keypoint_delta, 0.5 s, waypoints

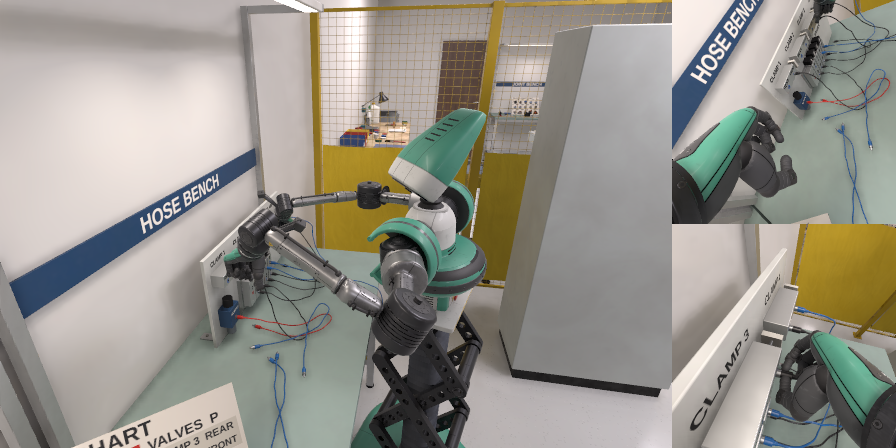R -263 655 1414, -46 88 9, 27 4 96, 0, tips 14 36 106, 19 57 109, 7 45 62, -10 44 55, -22 42 51. L -201 499 776, 0 100 0, 57 0 -82, 10, tips 17 -29 106, 18 -65 108, 6 -44 74, -10 -40 66, -21 -39 59. Base. Camera 886, 0 40 92, 100 1 0

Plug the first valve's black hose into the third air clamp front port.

R506500501498499496501499505t505519488i504481486m500500500r500499500l501500500 L497501501500500500500500500t500501500i500500500m500500500r500500500l500500500 B501500501
